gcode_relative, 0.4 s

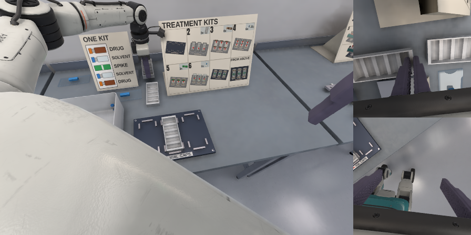R 345 -143 322, 0 0 -100, 0 -100 0, 128. L 549 470 42, 1 1 -100, -72 -69 -1, 7. Base. Head 32 55. Camera 132 39 483, 49 31 -81, 53 -85 0

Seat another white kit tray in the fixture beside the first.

T2 G91 G1 X-65.1 Y-60.2 Z40.2 A0.0 B0.0 C0.0 S0.0
